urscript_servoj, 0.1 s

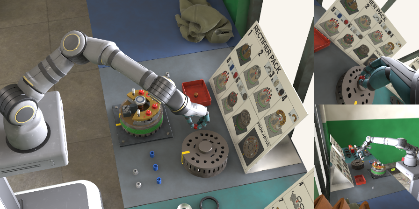R joints 152 -61 97 83 89 62 -53, 597 -154 132, 0 0 -100, 99 -13 0, 8, tips 13 28 104, 20 49 105, 6 48 105. Torso joints 494. Base. Camera 315 -1001 1279, 12 64 -76, 98 -21 -2
servoj([2.6564, -1.0575, 1.7012, 1.4523, 1.5461, 1.0828, -0.9253])
rq_move(229)
set_thumb([0.013, 0.028, 0.104])
set_index([0.020, 0.049, 0.105])
set_middle([0.006, 0.048, 0.105])
set_torso([0.494])
set_base([0.000, 0.000, 0.0000])

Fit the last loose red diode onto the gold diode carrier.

servoj([2.5576, -1.0149, 1.6703, 1.5437, 1.5302, 1.0867, -0.9701])
rq_move(255)
set_thumb([0.013, 0.036, 0.101])
set_index([0.019, 0.044, 0.103])
set_middle([0.005, 0.044, 0.103])
